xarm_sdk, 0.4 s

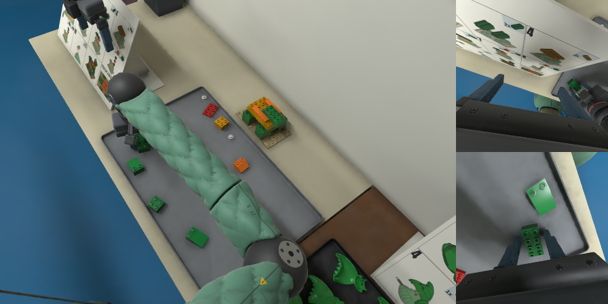R 607 232 805, 0 0 -100, -89 46 0, 46. L 671 466 996, 0 0 -100, 0 -100 0, 110. Camera 383 -284 1594, 41 35 -84, 71 -70 5
right.set_servo_cartesian([607.5, 232.4, 805.1, 180.0, 0.0, -117.2])
right.set_gripper_position(358)
left.set_servo_cartesian([670.6, 465.6, 996.5, 179.9, 0.1, 0.0])
left.set_gripper_position(850)

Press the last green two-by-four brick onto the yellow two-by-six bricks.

right.set_servo_cartesian([607.6, 233.0, 804.8, 179.9, -0.1, -117.2])
right.set_gripper_position(0)
left.set_servo_cartesian([670.5, 465.8, 996.4, 179.9, 0.2, 0.0])
